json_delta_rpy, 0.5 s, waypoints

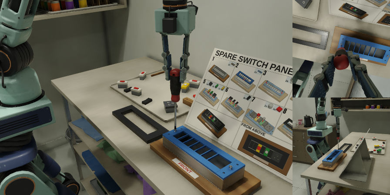R 404 -364 261, 0 0 -100, 48 -88 0, 31. Base. Camera -70 -933 545, 49 76 -44, 82 -56 -6

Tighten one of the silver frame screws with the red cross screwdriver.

{"arm": {"position": {"x": 1.1, "y": -1.9, "z": -1.5}, "rotation": {"roll": 0.1, "pitch": 0.1, "yaw": -17.8}, "grip": 0.16}, "base": {"forward": -0.1, "left": -0.2, "turn_left": 0.0}}
